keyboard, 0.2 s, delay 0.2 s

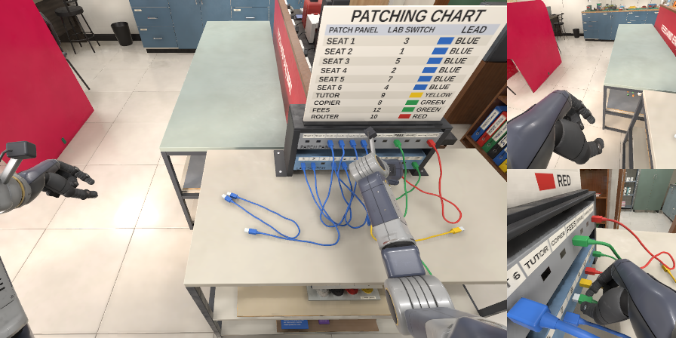R 415 596 556, 7 78 63, 100 -6 -3, 2, tips 16 35 125, 16 58 126, 7 45 63, -10 43 56, -22 42 51. L -370 430 344, 45 85 28, 53 0 -85, 15, tips 15 -26 124, 15 -68 126, 6 -43 74, -10 -40 66, -21 -39 60. Base. Head 0 47. Camera 1493, 0 73 68, 100 0 0

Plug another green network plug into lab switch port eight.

R> a1 w1 e1 x2 thumb 0 5 -2 index 0 -4 -3
